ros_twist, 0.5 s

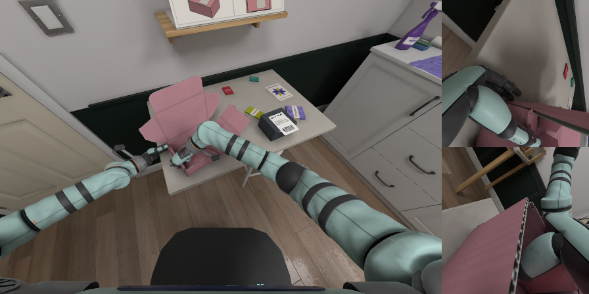R 415 168 781, 8 30 -95, -56 80 21, 3, tips 11 25 103, 18 40 105, 3 41 106. L 493 213 818, 46 -87 18, -61 -15 78, 58, tips 10 4 104, 17 -65 106, 2 -68 105. Base. Head 0 47. Camera 159 2 1314, 55 0 -84, 0 -100 0

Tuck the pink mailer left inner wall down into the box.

right_twist: {linear: {x: -0.001, y: 0.000, z: 0.000}, angular: {x: 0.00, y: 0.00, z: 0.00}}
right_gripper: {position: 0.000}
right_thumb: {thumb_x: 0.000, thumb_y: 0.000, thumb_z: 0.000}
right_index: {index_x: 0.000, index_y: 0.000, index_z: 0.000}
right_middle: {middle_x: 0.000, middle_y: 0.000, middle_z: 0.000}
left_twist: {linear: {x: -0.001, y: 0.000, z: 0.001}, angular: {x: 0.00, y: 0.00, z: 0.00}}
left_gripper: {position: 0.021}
left_thumb: {thumb_x: 0.005, thumb_y: -0.075, thumb_z: -0.008}
left_index: {index_x: 0.000, index_y: 0.000, index_z: 0.000}
left_middle: {middle_x: 0.000, middle_y: 0.000, middle_z: 0.000}
cmd_vel: {linear: {x: 0.000, y: 0.000}, angular: {z: 0.000}}
head: {pan: 0.00, tilt: 0.00}
